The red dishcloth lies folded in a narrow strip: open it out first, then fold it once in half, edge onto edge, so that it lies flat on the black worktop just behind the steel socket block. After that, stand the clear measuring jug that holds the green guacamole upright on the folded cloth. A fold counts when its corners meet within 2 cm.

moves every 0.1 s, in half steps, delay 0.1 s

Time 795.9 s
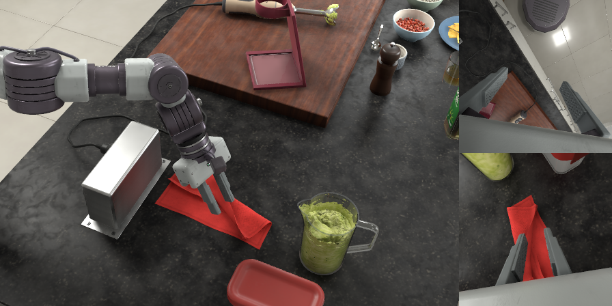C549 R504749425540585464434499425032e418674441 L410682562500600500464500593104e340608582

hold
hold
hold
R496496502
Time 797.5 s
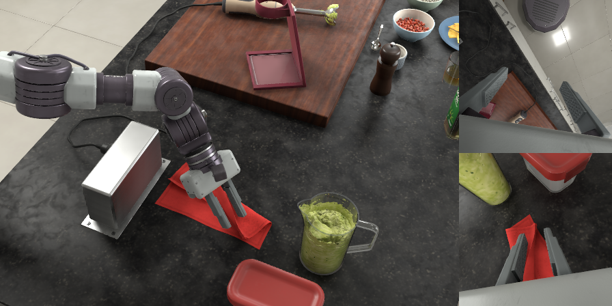C549 R511752419546572449426500433032e420680444 L410682562500600500464500593104e340608582

R513528498487508490500
R503526499
R499516502498502496491
R499504502
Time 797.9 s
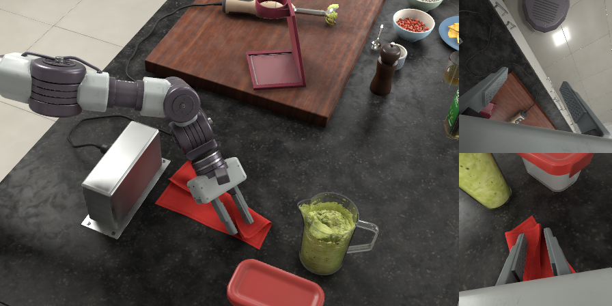C549 R514757419547566441422500437032e423686451 L410682562500600500464500593104e340608582

R502500504500500500483
R506496506
R506496509500498500484
R507496507
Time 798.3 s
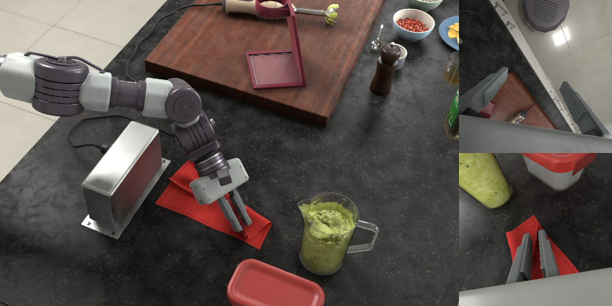C549 R515757419547566441422500437014e424687453 L409682562500600500464500593104e340608582

R506496506
R504496505
R502496504
hold
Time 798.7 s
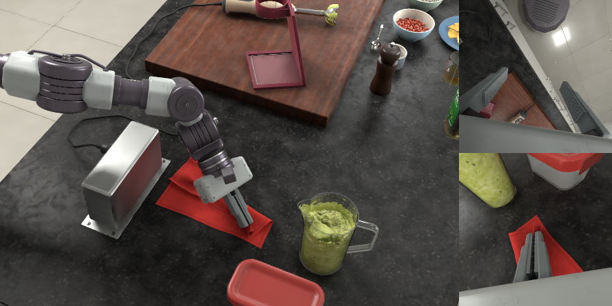C549 R517757420548566442423500436002e425689456 L410682562500600500464500593104e340608582

R496494502
R494484501
R494476501
R494480501
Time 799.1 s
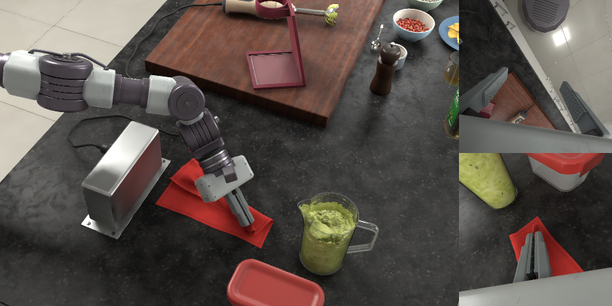C549 R518756420548566442423500437002e425689457 L410682562500600500464500593104e340608582

hold
hold
hold
hold
